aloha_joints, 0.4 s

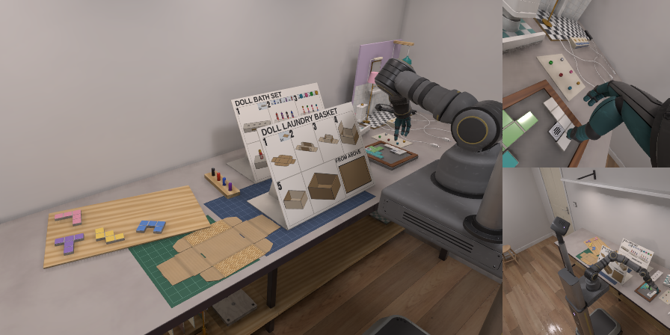R joints -1 73 -60 83 51 29 23, 452 -392 82, -2 0 -100, 11 -99 0, 58, tips 13 4 104, 18 74 105, 3 74 105. Torso joints 594. Base. Camera -223 926 636, 69 -56 -46, -62 -78 1
[-0.016, 1.280, -1.049, 1.447, 0.892, 0.498, 0.397, 0.72, 0.013, 0.004, 0.104, 0.018, 0.074, 0.105, 0.003, 0.074, 0.105, 0.594, 0.000, 0.000, 0.000]

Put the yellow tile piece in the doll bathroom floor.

[0.130, 0.755, -0.776, 1.719, 0.850, 0.312, -0.325, 0.75, 0.013, 0.003, 0.104, 0.018, 0.075, 0.105, 0.003, 0.076, 0.105, 0.594, 0.000, 0.000, 0.000]
